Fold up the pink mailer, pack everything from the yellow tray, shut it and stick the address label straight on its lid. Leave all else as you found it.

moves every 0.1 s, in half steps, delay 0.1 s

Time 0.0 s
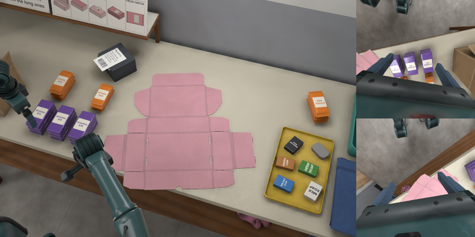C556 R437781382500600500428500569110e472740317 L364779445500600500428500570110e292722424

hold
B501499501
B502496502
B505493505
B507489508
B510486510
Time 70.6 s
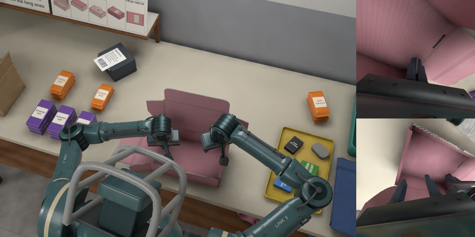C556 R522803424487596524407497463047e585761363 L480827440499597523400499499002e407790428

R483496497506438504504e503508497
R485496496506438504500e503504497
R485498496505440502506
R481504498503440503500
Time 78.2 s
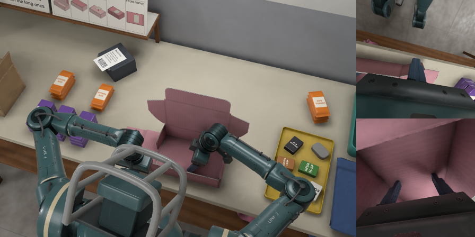C556 R505827426467594510471500404080e579776370 L456812405495600502405494529000e389765428

hold
hold
L502500504
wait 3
L501526502
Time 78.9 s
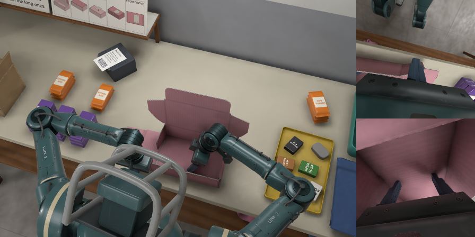C556 R505827426467594510471500404080e579776370 L456812406495600501405494529000e388765428

L501546506
L495534528
L490506555
L488494576
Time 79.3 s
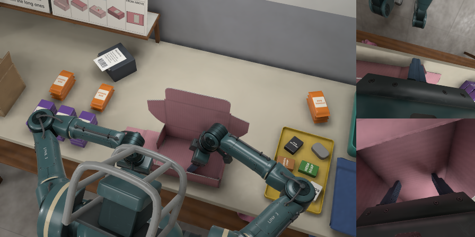C556 R505827426467594510471500404080e579776370 L456818408495600501405494529000e387769427

L495492586499500498500
L528492575498500490500
L561496558495500478500
L581510542489500466500
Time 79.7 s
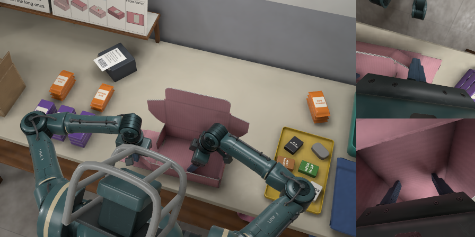C556 R505827426467594510471500404080e579776370 L457816424498600500404498529000e383769426

L584522530485500458500
L583534499484502470500e525534506
L578538469486502489500e553524515
L555536451494502505500e558514516
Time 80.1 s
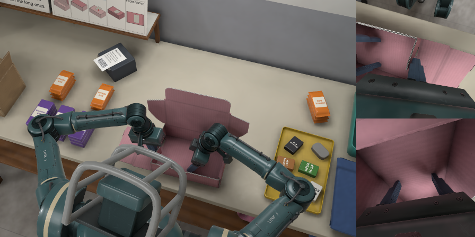C556 R505827426467594510471500404080e579777370 L474820429521597490407523529000e388775427

L527526448500500513500e547506512
L511516456502500514500e539498509
L506510471503500512500
L504506485
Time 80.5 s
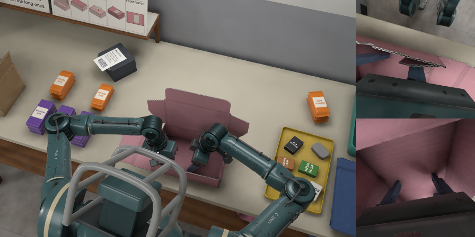C556 R505827426467594510471500404080e579777370 L481825419515598488406518529000e399776430

L499502498
L493496519497500493500
L481488541495500485500
L458478558499500483500
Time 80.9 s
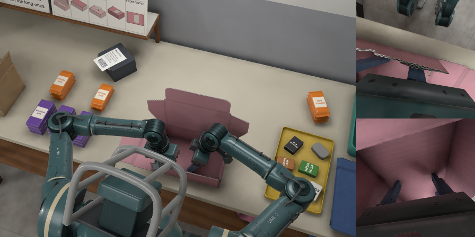C556 R505827426467594510471500404080e579777370 L482825418514598489406517529000e399776430

L437472564504500489500
L417478560509498500500
L406490554509498509500
L402498551507500516500
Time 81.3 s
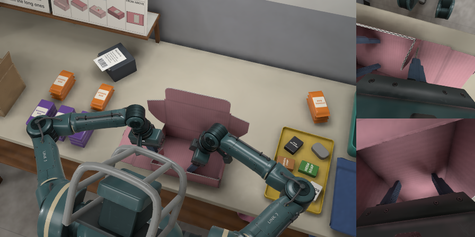C556 R505827426467594510471500404080e579777370 L469820431521597491407523529000e383775426

L401504552506500519500e449478475
L398506551507500521500
L399506548507500521500
L413508542506500517500
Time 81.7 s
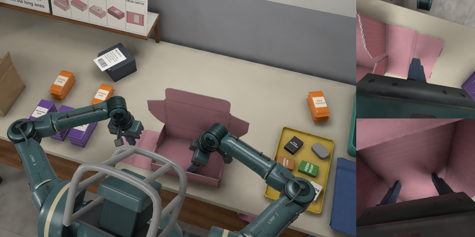C556 R505827426467594510471500404080e579777370 L448820441509600497405510530000e371771420

L433508532504500514500
L463506519
hold
hold
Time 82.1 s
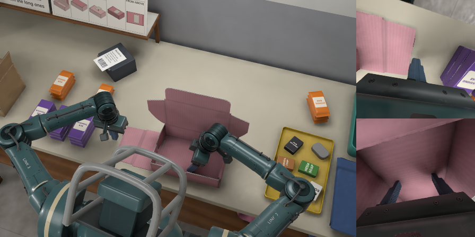C556 R505827426467594510471500404080e579777370 L433821448500600500405500530000e366770416

hold
hold
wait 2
L503520501498498501500
L503538503
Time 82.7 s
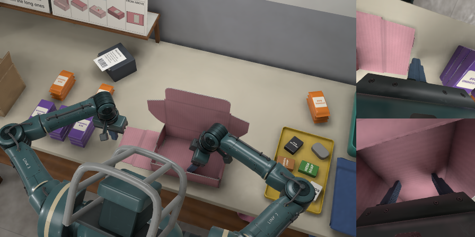C556 R505827426467594510471500404080e579777370 L433822448500600500405500530000e366770416

L501540502
L503530501
L508518499
L516508497499498498500
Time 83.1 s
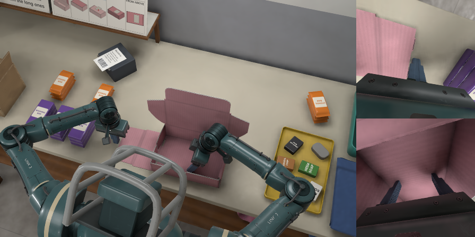C556 R505827426467594510471500404080e579777370 L434828448499600499404499529000e366773416

L518504496494500487500
L514500496491500476500
L510494498489500461500
L514488498485500452500
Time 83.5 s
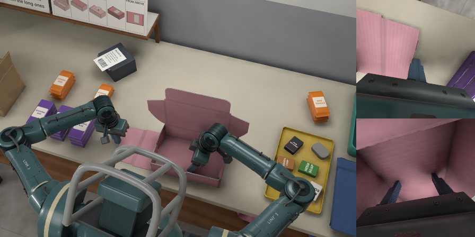C556 R505827426467594510471500404080e579777370 L435828447510599496405511528000e365773415

L516484497483500448500
L520482495485502448500
L525478493487502453500e478500475
L533474491489500461500e486498484
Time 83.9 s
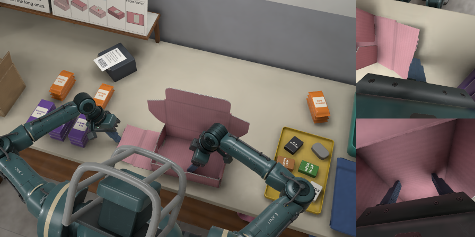C556 R506827426467594510471500404080e579777370 L436825447544589486415546525000e356775407

L544470486492500477500
L557468481
R496524500 L576472474498502496500
L579472480
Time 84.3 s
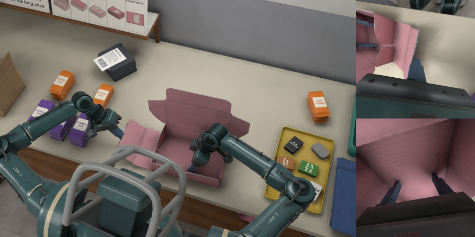C556 R506827426467594510471500404080e579777370 L445818444555582482421557523000e356774406

R497524499500500500500 L578472478
L583476475
L566482481
L540490491
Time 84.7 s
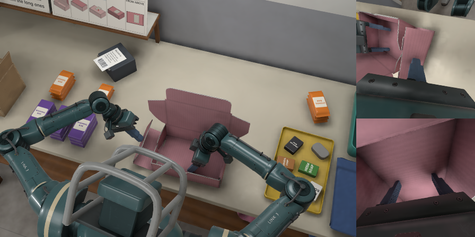C556 R506827426467594510471500404080e579777370 L461812439555582483422558523000e363775413

L484496507e490490493
L433504522500500504500
L415532526506500519500
L428560522510500533500
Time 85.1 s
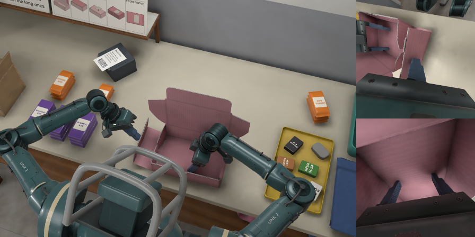C556 R506827426467594510471500404080e579777370 L454812441553583483420555524000e362773413

L464570512509500533500
L493564503505500526500
L504542500504500514500
L503518501502500505500
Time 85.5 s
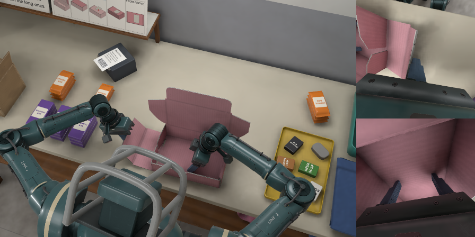C556 R506827426467594510471500404080e579777370 L448825443534593488411536527000e363774413

L499502503
hold
hold
L501502502
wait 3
L500504500
hold
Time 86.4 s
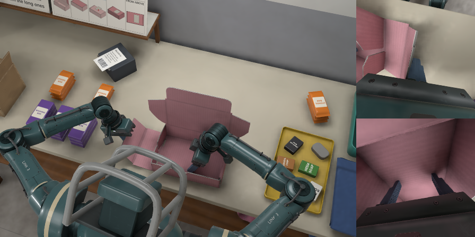C556 R506827426467594510471500404080e579777370 L448826443534594489410535527000e364775414

hold
hold
L506504499
L514506498499500498500
L518502496498502496500
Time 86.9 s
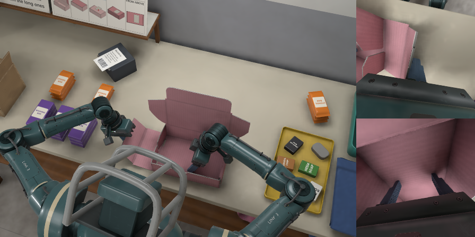C556 R506827426467594510471500404080e579777370 L448826443534594489410535527000e364775414

L519492498497500493500
L519478498494500483500
L523468496492500473500
L529460491489500461500
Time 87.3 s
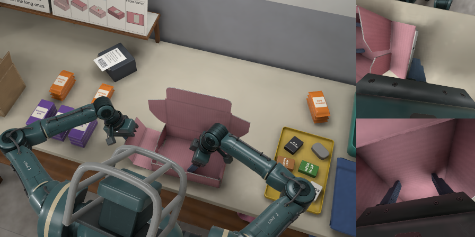C556 R506827426467594510471500404080e579777370 L453824442540591487413542526000e364776414

L539454489486500454500
L549458487484500450500e487512486
L551466486484502450520e493516490
L540478491488500464500
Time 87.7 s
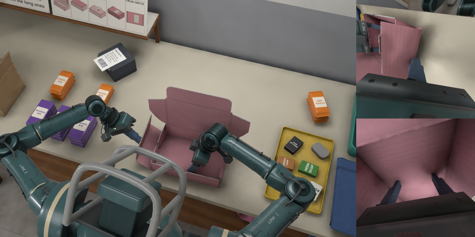C556 R506827426467594510471500404080e579777370 L460815440566573480430569521000e360777410

L528486494492500477537
L522488495496500486500
L518488496497500488537
L516488497497500488500
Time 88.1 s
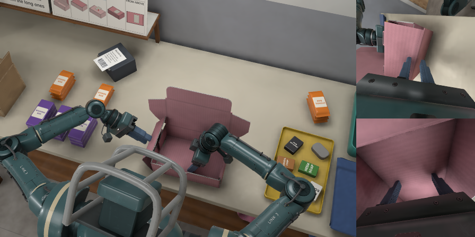C556 R506827426467594510471500404080e579777370 L466811438578557475445582517028e361780410

L517490499497500488535
L521492497
L528492494499500503500
L539492489506500524500
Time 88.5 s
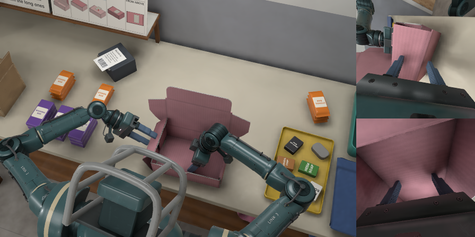C556 R506827426467594510471500404080e579777370 L470808437582551475452586515064e361781410

L543494489513500543497
L535504491514500551500
L518516496515500552497
L508524499516500554500e563452542
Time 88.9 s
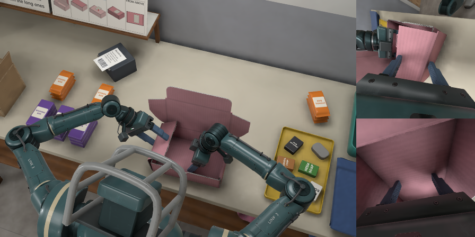C556 R506827426467594510471500404080e579777370 L478807434567571479432570521069e371776419

Re498506501 L504524500518500553497
L502522504521498552500
L500522509526496548497
L500526513532496542500
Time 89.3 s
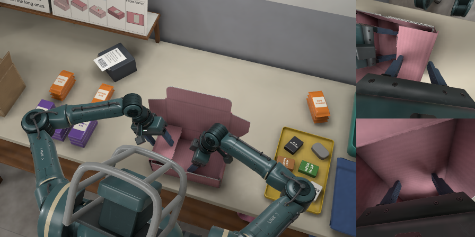C556 R506827426467594510471500404080e579776370 L479811434535593490411536528063e386765427

L499526516537496538497
L496530520544496528500
L493534523551498521497
L489534525553502515500
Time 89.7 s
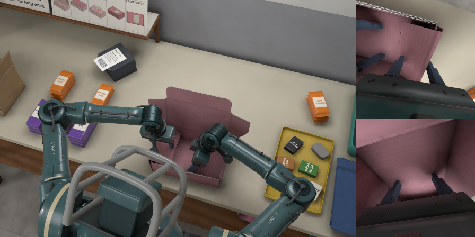C556 R506827426467594510471500404080e579776370 L479816436508598518404503530058e399759430

L487530524551504512497
L487518519542504510500
L489506514528504509497
L493502510514502507500
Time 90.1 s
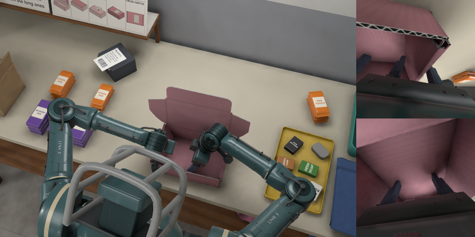C556 R506827426467594510471500404080e579776370 L476821440500586551406483529052e405759431

L498502505505500502497
L499502503500500500500
L499502503498500501497
hold
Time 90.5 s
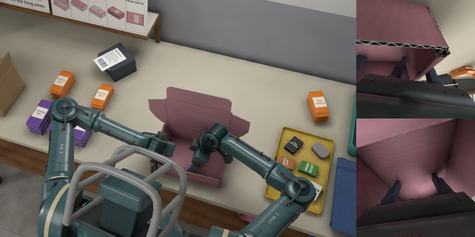C556 R506827426467594510471500404080e579776370 L475821441499582557406479528047e406759431

L499502503500500500497
hold
L497502503500500500497
hold
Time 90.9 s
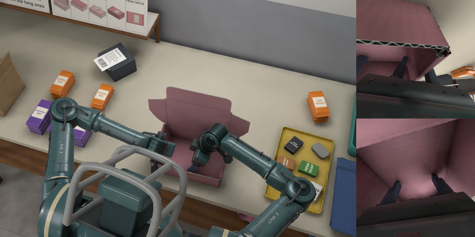C556 R506827426467594510471500404080e579776370 L476821441499582557406480529042e406759431

L496502502499498503497
hold
L497502503501500502497
hold
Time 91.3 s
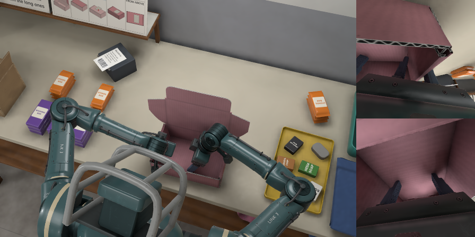C556 R506827426466594510471500404080e579776370 L476821441499582557406480528037e406759431

L497502503498500501497
hold
L495502502501498502497
hold
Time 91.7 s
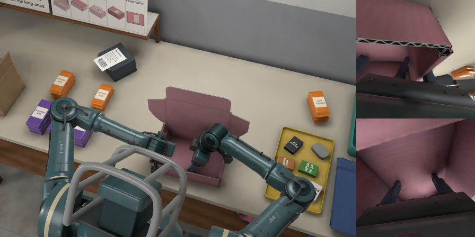C556 R505827426466594510471500404080e579776370 L476821441500583556406480529033e406759431

L495502504499500503497
hold
L495502504499498503497
L495502504501498502500
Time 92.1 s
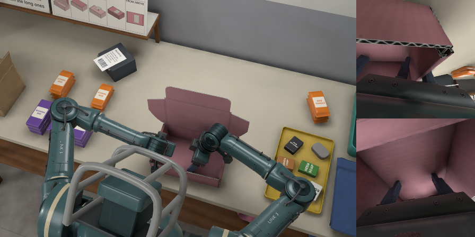C556 R505827426466594510471500404080e579776370 L476821441500583556407480529029e406759431

L497502503501500502497
hold
L497504503501500502497
hold
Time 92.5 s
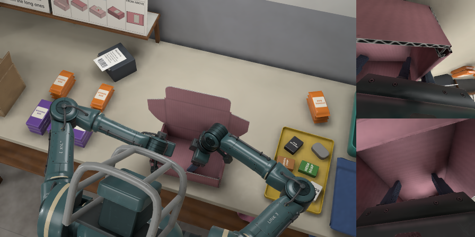C556 R505827426466594510471500404080e579776370 L476821441499582557406480529025e406759431

L499504503499498503497
hold
L499504503501500502497
hold
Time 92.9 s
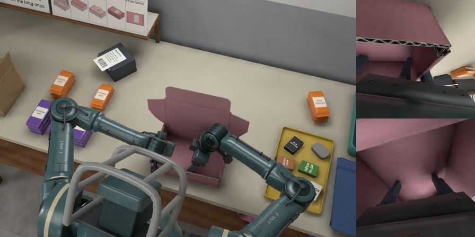C556 R505827426466594510471500404080e579776370 L475821441499583557406479528022e406759431

L501504502498500501497
hold
L503504501501500502497
L503504501501500502500
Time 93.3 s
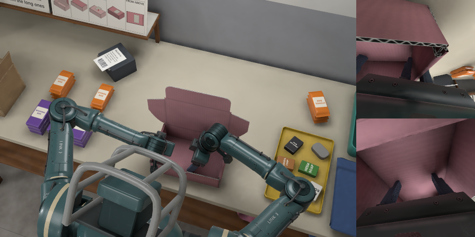C556 R505827426466594510471500404080e579776370 L475821442499582557406480528018e405759431

L503504501501500502497
L503504501499500503497
L503504501499500503497
L503504501501500502497
L503504501501500502497
L503504501499498503497
L503504501499498503497
L503504501499500503497
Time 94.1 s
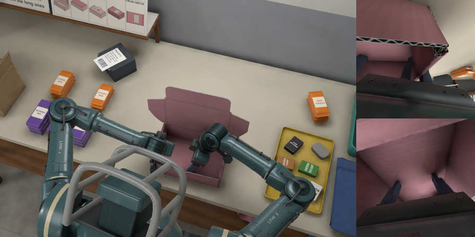C556 R505827426466594510471500404080e579776370 L475821442500583556406480528018e405759431

L503504501499500503497
L503506501500500504497
L503512501500500504497
L503522501
L501532502e510508502
